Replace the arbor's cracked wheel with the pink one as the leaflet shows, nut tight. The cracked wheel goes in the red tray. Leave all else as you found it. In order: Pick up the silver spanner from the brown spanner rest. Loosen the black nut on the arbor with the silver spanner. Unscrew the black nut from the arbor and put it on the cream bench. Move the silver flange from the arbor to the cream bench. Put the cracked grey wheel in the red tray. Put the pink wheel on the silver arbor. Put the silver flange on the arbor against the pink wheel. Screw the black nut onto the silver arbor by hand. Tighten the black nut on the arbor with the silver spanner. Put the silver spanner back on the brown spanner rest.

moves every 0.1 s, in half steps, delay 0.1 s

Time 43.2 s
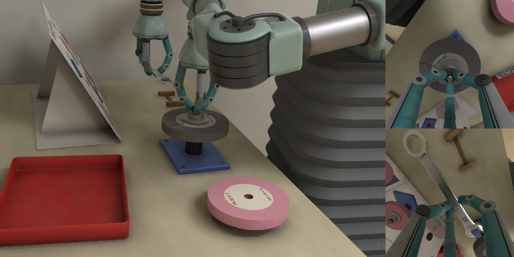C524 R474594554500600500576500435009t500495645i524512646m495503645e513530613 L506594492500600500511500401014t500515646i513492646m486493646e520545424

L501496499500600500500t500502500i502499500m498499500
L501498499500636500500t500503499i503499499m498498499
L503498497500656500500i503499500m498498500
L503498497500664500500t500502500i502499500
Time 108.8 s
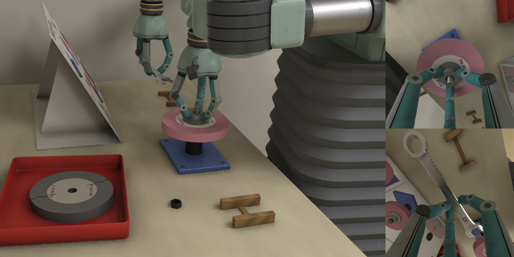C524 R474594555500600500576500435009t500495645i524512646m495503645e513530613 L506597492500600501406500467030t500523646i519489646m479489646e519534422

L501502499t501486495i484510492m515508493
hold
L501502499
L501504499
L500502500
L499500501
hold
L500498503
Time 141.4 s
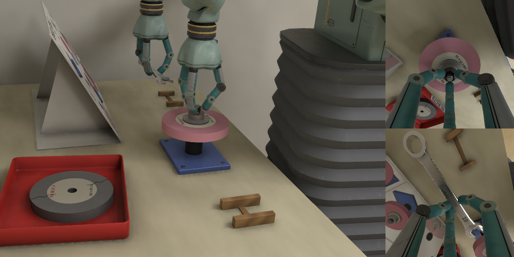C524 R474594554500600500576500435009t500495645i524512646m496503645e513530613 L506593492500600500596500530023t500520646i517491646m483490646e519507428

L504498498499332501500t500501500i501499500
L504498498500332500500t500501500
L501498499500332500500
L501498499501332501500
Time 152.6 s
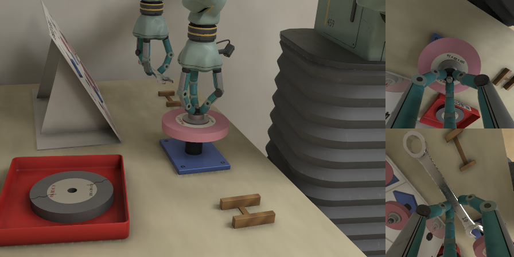C524 R474594555500600500576500435009t500495645i524512646m496503645e513530613 L506594492500600500596500472014t500515647i513493646m487492646e519504430

hold
L501496499500496500500t500492496i490506495m510506495
L501496499500484500500t500497499i496502499m503502499
L501496499500444500500t500501500i501500500m499500500
L504496498501400501500t500502500i502499500m498499500
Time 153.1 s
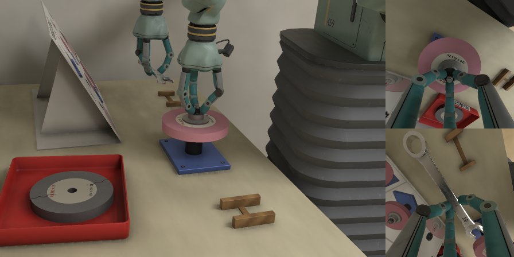C524 R474594554500600500576500435009t500495645i524512646m496503645e513530613 L506594492500600499597500475015t500516647i514493647m487492647e519504430

L504496498501364501500t500503499i502498499m497498499
L504498498501344501500t500504500i503497500m496498500
L504498498500336500500t500505500i504497500m496498500e495536487
L503498497500334500500t500503500i503498500
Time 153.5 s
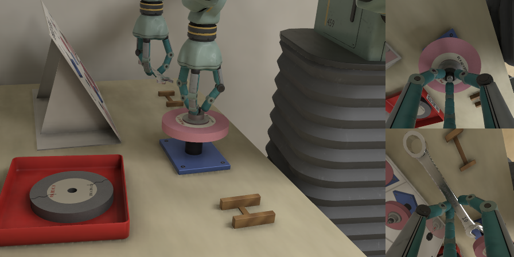C524 R474594554500600500576500435009t500495645i524512646m496503645e513530613 L506594492500600500587500549025t500521647i518490647m483490647e519507428

L503498497500332500500i501499500
L501498499501332501500
L503498500501332501500
L504498498500332500500
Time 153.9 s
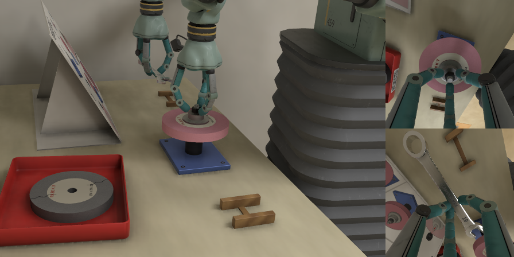C524 R474594554500600500576500435009t500495645i524512646m496503645e513530613 L506594492500600500520500598027t500522647i519489647m481489647e518513426

L504498498500332500500
L503498497500332500500
L503498497499332501500
L501498499499332501500
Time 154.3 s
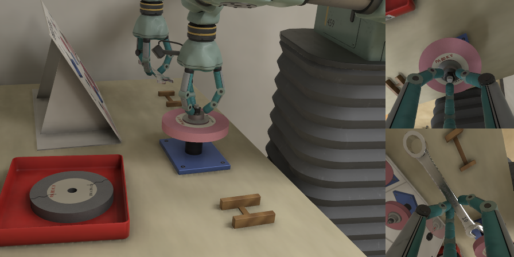C524 R474594555500600500576500435009t500495645i524512646m496503645e513530613 L506594492500600500439500579027t500522647i519489647m481489647e518518425

L504498498499332501500
L503498500501332501500
L503496500501334501500
L504498498501334501500
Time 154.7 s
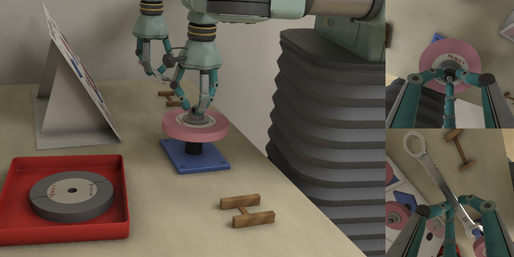C524 R474594555500600500576500435009t500495645i524512646m496503645e513530613 L506594492500600500401500515027t500522647i519489647m481489647e518523424

L503498497500332500500e503558494
L503498497500332500500
L503498497500332500500
L501498499500332500500
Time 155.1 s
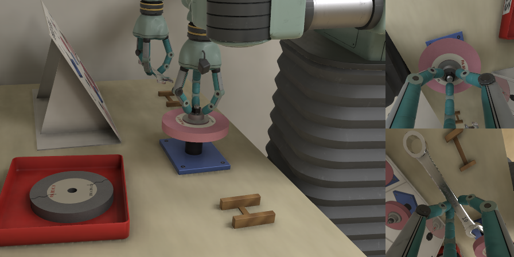C524 R474594554500600500576500435009t500495645i524512646m496503645e513530613 L506594492500600500424500435027t500522647i519489647m481489647e518530423

L503498500499332501500
L503498500499340501500t500496500i496502500m504502500
L504498498499376501500t500495500
L504498498500420500500t500495500i496503500m504503500
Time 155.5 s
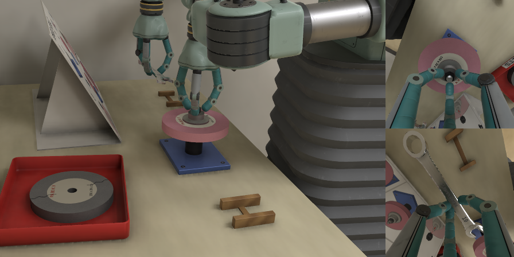C524 R474594554500600500576500435009t500495645i524512646m496503645e513530613 L506594492500600499498499400024t500520647i517490647m483490647e519538423

Lt500495500i496503500m505503500
L503498497501488501500t500495500i496503500
L503498497501500501500t500499500i499500500m501501500
L503498497500512500500t500496498i494503497m506504497
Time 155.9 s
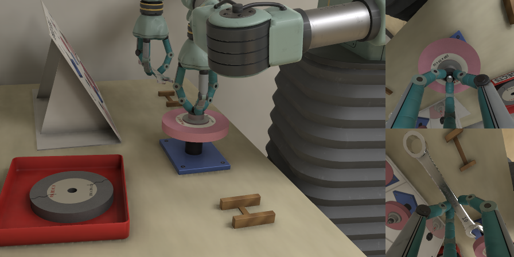C524 R474594554500600500576500435009t500495645i524512646m496503645e513530613 L506594492500600500522500402016t500516647i514492648m486492648e519541423

L501498499500548500500t500492495i489506493m511507493
L501498499500590500500t500489494i486508491m515508491
L501496499500630500500m514508492
L503496497500652500500
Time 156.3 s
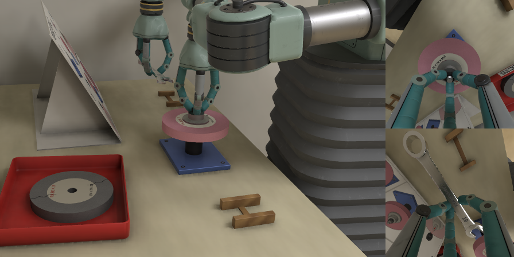C524 R474594555500600500576500435009t500495645i524512646m496503645e513530613 L506594492500600500488500401014t500515646i513492646m487493646e519538423

L504496498500662500500i487508493
L504496498500666500500
L504496498500666500500
L503496497500668500500
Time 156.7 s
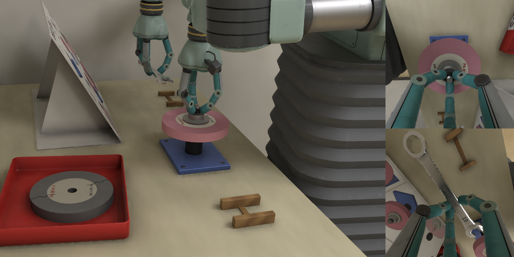C524 R474594554500600500576500435009t500495645i524512646m496503645e513530613 L506594492500600500425499434014t500515646i513492646m487493646e518532423

L503496497499668499500
L503496497499668499500
L503496497499666499500
L503496497500666500500
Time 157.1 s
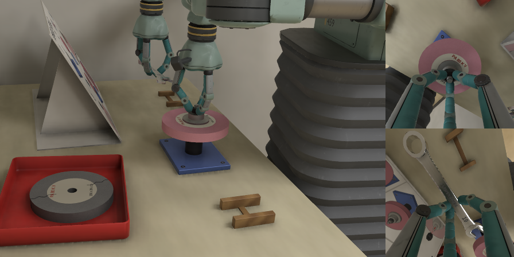C524 R474594555500600500576500435009t500495645i524512646m496503645e513530613 L506594492500600499403500525014t500515646i513493646m487493646e518522424

L503494497500666500500
L503494497500668500500
L504496498500668500500
L503496497500668500500m514506492
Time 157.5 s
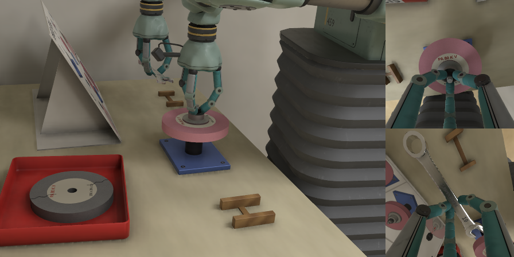C524 R474594555500600500576500435009t500495645i524512646m496503645e513530613 L506594492500600499455500589014t500515646i513493646m486493646e518516425

L503494497500668500500
L503494497499668499500e502474510
L503494497499668499500
L501494499499660499500
